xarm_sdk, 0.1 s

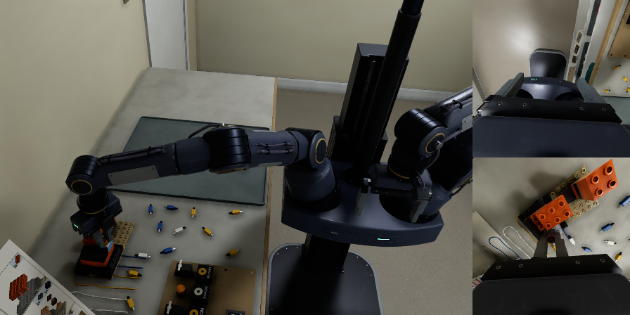R 351 -687 94, -1 0 -100, -88 48 1, 15. L 308 -21 264, 0 0 -100, 0 -100 0, 110. Base. Camera 945 -304 906, -77 -7 -64, -12 99 4
right.set_servo_cartesian([351.3, -686.6, 94.3, 179.6, -0.3, -118.7])
right.set_gripper_position(112)
left.set_servo_cartesian([308.4, -20.7, 264.1, -179.9, 0.1, 0.0])
left.set_gripper_position(850)
base.move(0.0, 0.0, 0.0)

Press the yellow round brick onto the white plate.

right.set_servo_cartesian([351.3, -686.8, 93.9, 179.6, -0.4, -118.7])
right.set_gripper_position(228)
left.set_servo_cartesian([308.3, -20.8, 264.0, -180.0, 0.0, 0.0])
